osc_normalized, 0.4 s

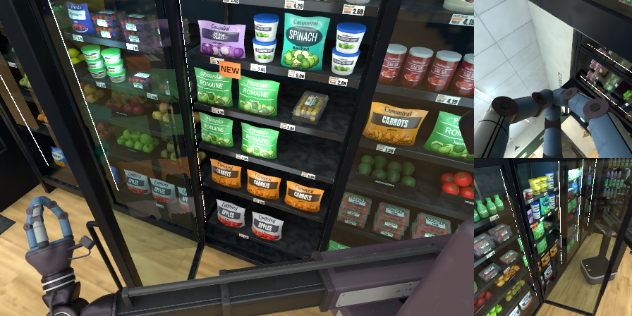R 420 817 513, 78 5 63, 63 5 -78, 0, tips 0 -6 146, 5 3 147, -5 2 147. Camera -148 575 999, 72 -27 -63, -36 -93 -1

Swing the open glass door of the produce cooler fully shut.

[0.381, 0.099, -0.198, -0.005, 0.246, -0.127, 0.36, 0.000, 0.000, 0.000, 0.000, 0.000, 0.000, 0.000, 0.000, 0.000]
